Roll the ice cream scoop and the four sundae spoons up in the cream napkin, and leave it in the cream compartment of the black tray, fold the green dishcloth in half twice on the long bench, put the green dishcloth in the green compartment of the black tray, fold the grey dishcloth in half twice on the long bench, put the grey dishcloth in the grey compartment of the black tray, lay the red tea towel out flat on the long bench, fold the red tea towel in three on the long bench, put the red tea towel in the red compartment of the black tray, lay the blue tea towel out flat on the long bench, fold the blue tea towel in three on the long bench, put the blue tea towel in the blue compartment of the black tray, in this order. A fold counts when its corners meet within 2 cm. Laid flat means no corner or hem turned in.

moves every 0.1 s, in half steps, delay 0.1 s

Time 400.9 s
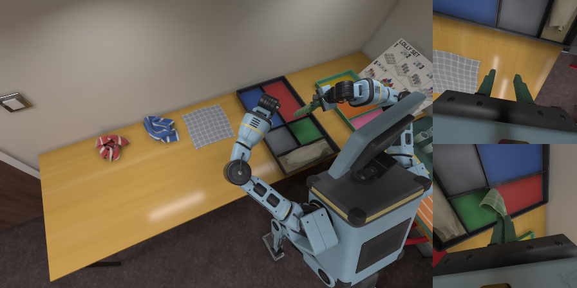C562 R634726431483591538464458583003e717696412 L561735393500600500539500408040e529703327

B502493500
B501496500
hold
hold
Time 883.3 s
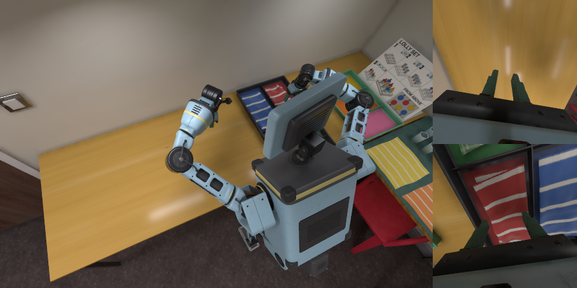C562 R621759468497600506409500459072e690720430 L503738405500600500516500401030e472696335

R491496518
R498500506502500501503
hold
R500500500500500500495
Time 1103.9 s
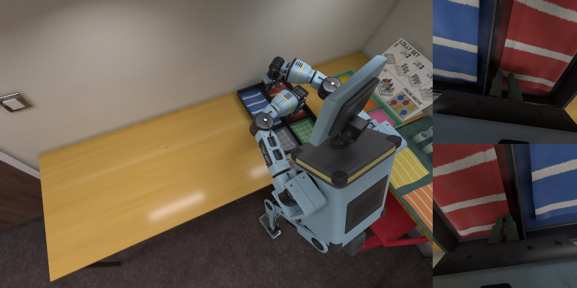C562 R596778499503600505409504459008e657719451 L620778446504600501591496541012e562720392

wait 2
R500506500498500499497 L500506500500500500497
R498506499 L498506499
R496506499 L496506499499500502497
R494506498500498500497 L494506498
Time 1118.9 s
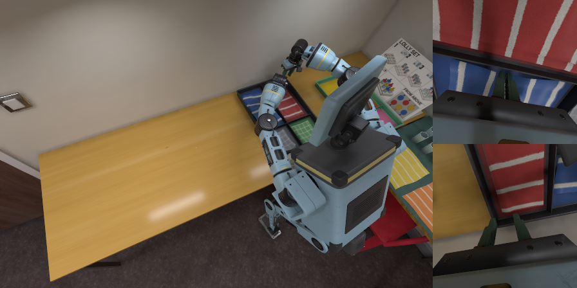C562 R619756508498600503409500459036e680707458 L594779467500600500541500409004e568724394

hold
hold
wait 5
L498502499499500497500
L498496499
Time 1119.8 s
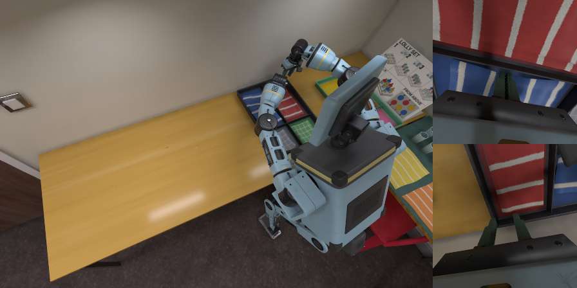C562 R619756508498600503409500459036e680707458 L594779467500600500541500409003e568724394

L496484499501500496500
L494474498502500494500
L491472496502500494500
L491476496502500494500
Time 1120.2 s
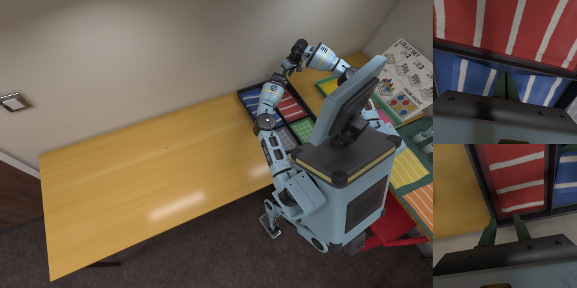C562 R619756508498600503409500459036e680707458 L593776466503600501541500409003e566723393

L491476496503500493500
L490478494503502493500
L488478493502500494500
L489478496502500494500
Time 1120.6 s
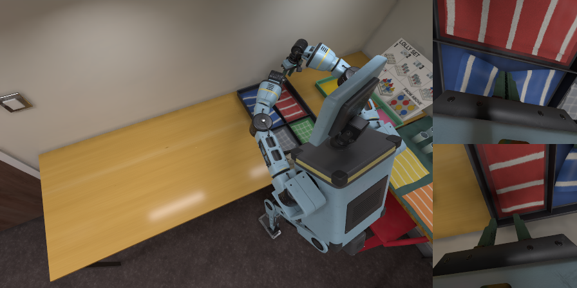C562 R619756508498600503409500459036e680707458 L591771465508600503540499409003e560720391

L491482496502500494500
L493490497501500496500
L496496499
L500498500
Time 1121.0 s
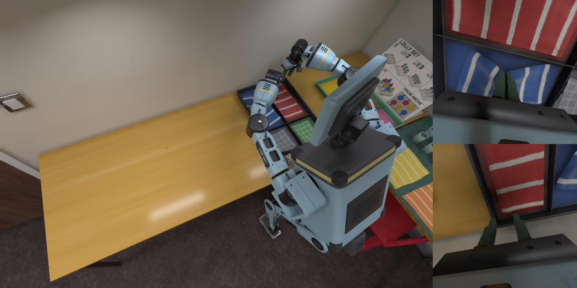C562 R619756508498600503409500459036e680707458 L588767464511599504541499409003e556719390

hold
hold
L496494499
L493488497499500502500
L487482495
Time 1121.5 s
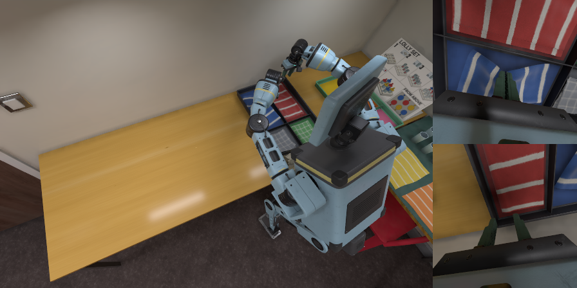C562 R619756508498600503409500459036e680707458 L588766464511599504541499409003e556719390

L481476493499500504500
L479474492499500504500
L480474490499500504500
L478476489498500506500
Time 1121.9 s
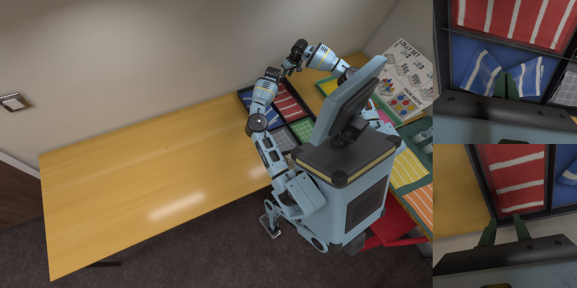C562 R619756508498600503409500459036e680707458 L585761463509600503541499409003e555716389

L476478491498500506500
L474480490498500506500
L474480490
L474480490499500504500
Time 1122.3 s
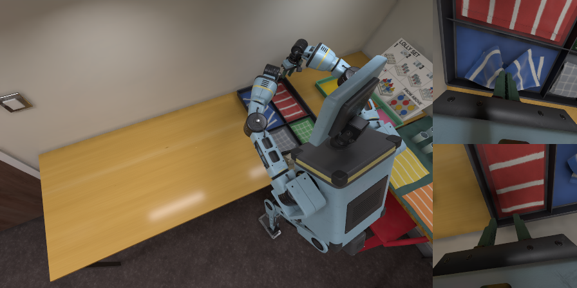C562 R619756508498600503409500459036e680707458 L580756461505600502541500409003e552713387

L474480490498500506500
L472482489498500506500
L472484489499500504500
L478486489499500504500
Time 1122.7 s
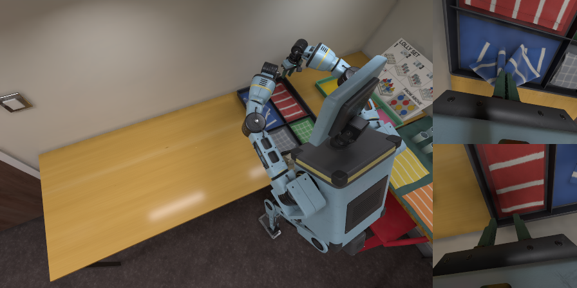C562 R619756508498600503409500459036e680707458 L574752458502600501541500409003e550710385

L486490492
L493496497499500502500
L498498499
hold
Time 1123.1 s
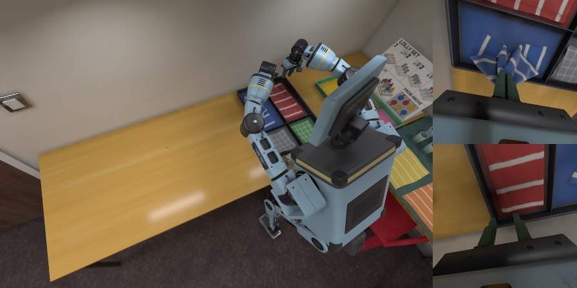C562 R619756508498600503409500459036e680707458 L570750457500600500541500409003e548709384

hold
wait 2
L493502497
L485504494501500498500
L476506491502500494500
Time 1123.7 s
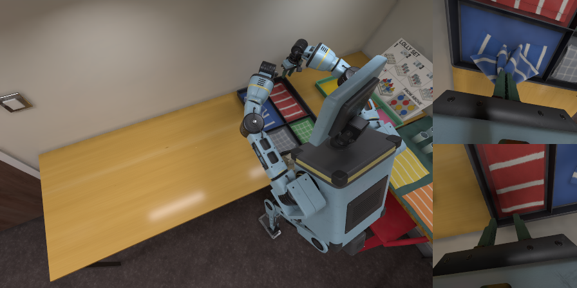C562 R619756508498600503409500459036e680707458 L569750456500600500541500409003e548709384

L471508487502500494500
L469508486502500494500
L471508487502500494500
L471510487502500494500
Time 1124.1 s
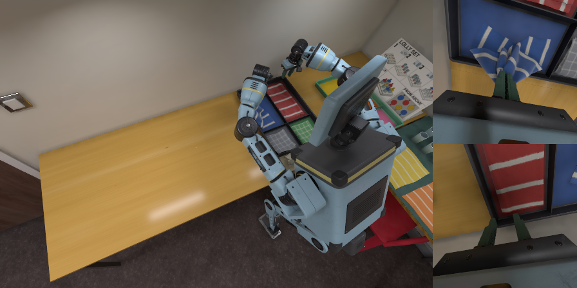C562 R619756508498600503409500459036e680707458 L563752454504600502541500409003e541711380

L471512487503500493500
L471514487503500493500
L473516485504500491500
L473518487505500491500
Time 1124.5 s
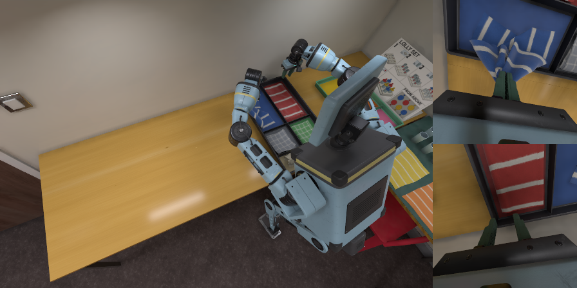C562 R619756508498600503409500459036e680707458 L557755451509599504541500409003e535714375

L472518489505500491500
L474522490504500491500
L478524491504500491500
L479526492504500491500
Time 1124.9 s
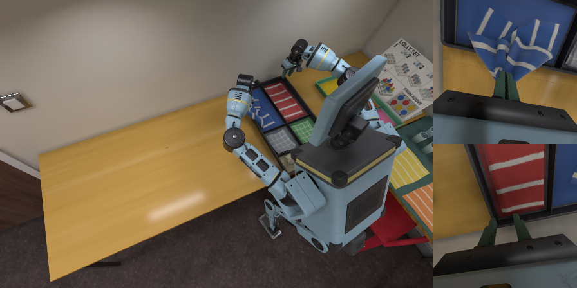C562 R619756508498600503409500459036e680707458 L551759448517598507541500409003e528718370

L481526493504500491500
L486522492503500493500
L491516495502500494500
L495508496
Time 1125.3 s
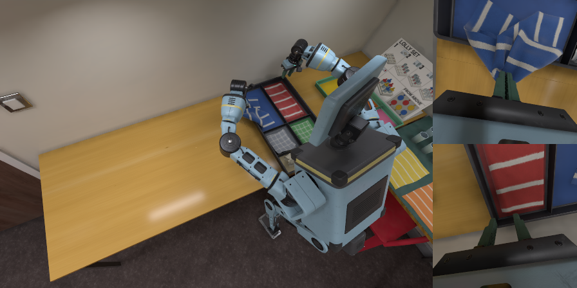C562 R619756508498600503409500459036e680707458 L548764447523597510541500409003e524722366

hold
hold
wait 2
L500500500500500500515
L499498502501500498507
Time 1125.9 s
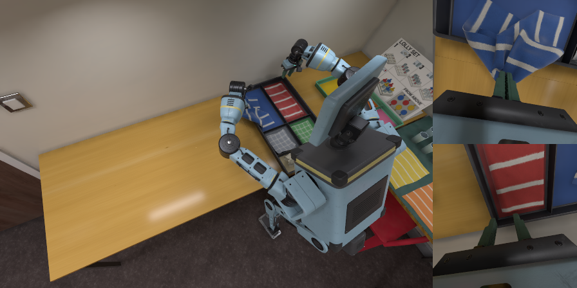C562 R619756508498600503409500459036e680707458 L547765446523597510541500409003e524723365

hold
hold
L500500500502500501510
hold
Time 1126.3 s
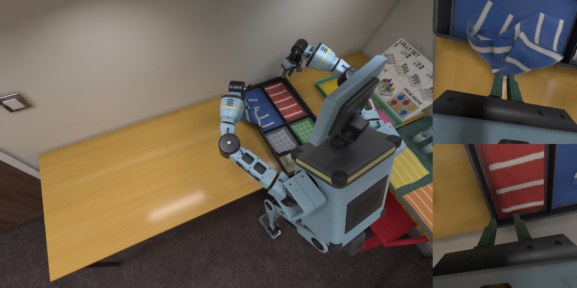C562 R619756508498600503409500459036e680707458 L547764446524597510541500409010e524723365

L500498500
hold
L500498500500500500510
hold
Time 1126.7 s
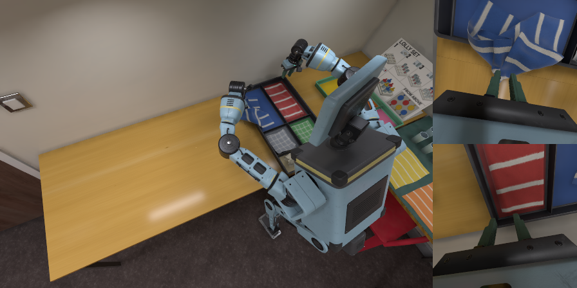C562 R619756508498600503409500459036e680707458 L547764446524597511541501409020e523723365

hold
hold
L500492500499500502500
L499476497497498503500
L503462493496494505506
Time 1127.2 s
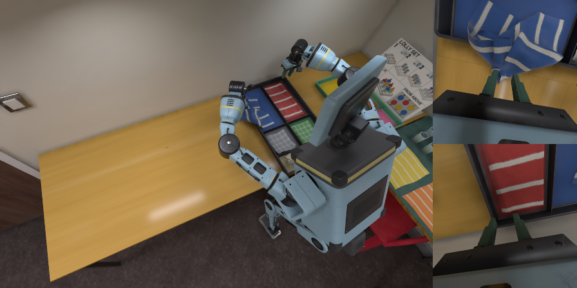C562 R619756508498600503409500459036e680707458 L547764446523597511541501409030e523723365

L508454490495488507500
L515460489493482508500
L525474490492474505500
L530488490492468503500
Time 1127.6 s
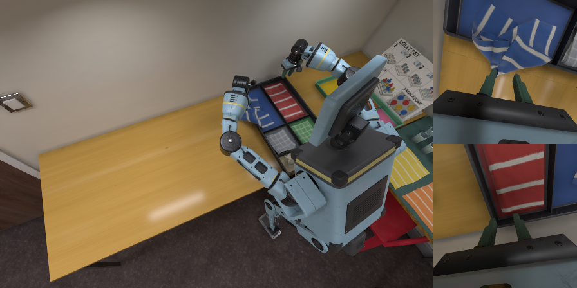C562 R619756508498600503409500459036e680707458 L549755444518598509548499413036e524717366

L534494490494466504500
L535496488494466504500
L536496486492466503500e504482501
L535496488492466503500
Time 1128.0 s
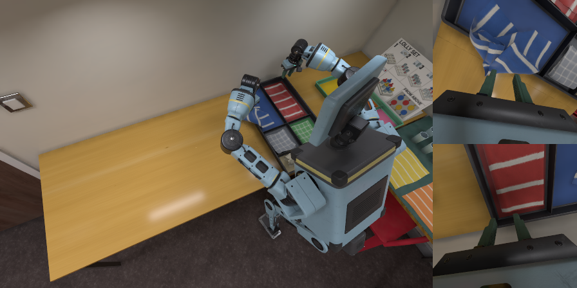C562 R619756508498600503409500459036e680707458 L556753442513599508569497427036e525715366

L535496488494466504500
L535498488495466502500
L533502487493466502500
L534504490492468503500
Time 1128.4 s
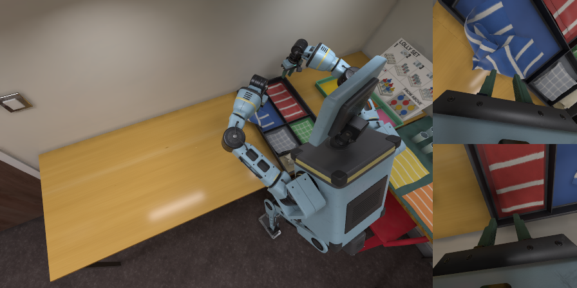C562 R619756508498600503409500459036e680707458 L564752439509599506585496448036e527711367

L536504490494468504500
L537504488495466502500
L536508486497466501500
L536512486497466501500
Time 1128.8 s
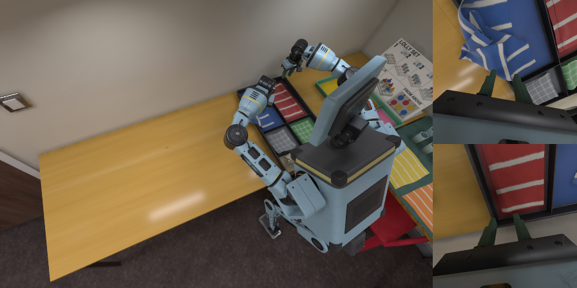C562 R619756508498600503409500459036e680708458 L571753437505600503596496471036e529710370

L537516487497466501500
L537516488497466501500
L534514490497464503500
L535514488497464503500
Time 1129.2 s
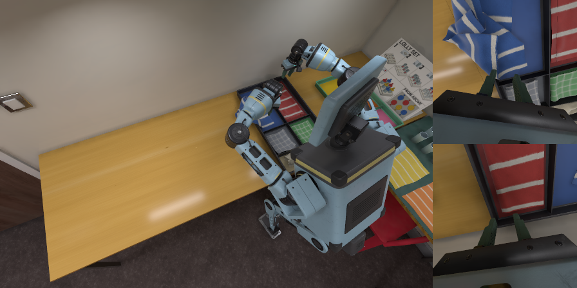C562 R619756508498600503409500459036e680708458 L579756434504600502600497497036e531710371

L539516489499466502500
L539516489499466502500
L535514488497466501500
L530510490497470501500
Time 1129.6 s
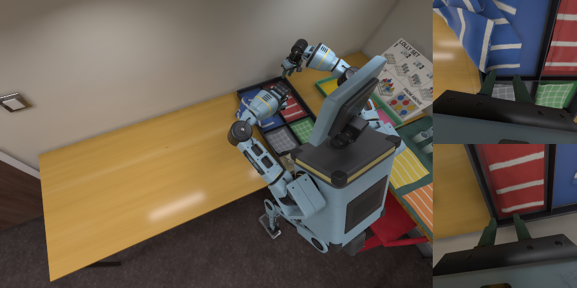C562 R619756508498600503409500459036e680708458 L587760432501600501597499523036e534710374

L524508494497476501500
L517504496497486501500
L507502498500494500500
hold
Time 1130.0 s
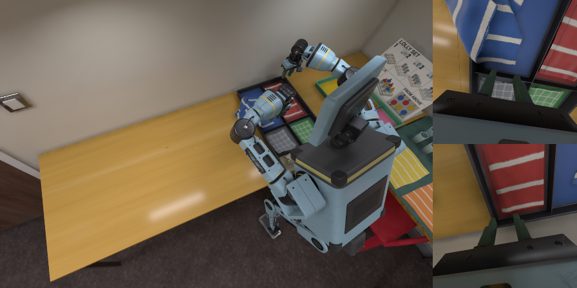C562 R619756508498600503409500459036e680708458 L593761430500600500592500540036e537709377

hold
hold
hold
L504500501 B500502500
L506500502 B500504499
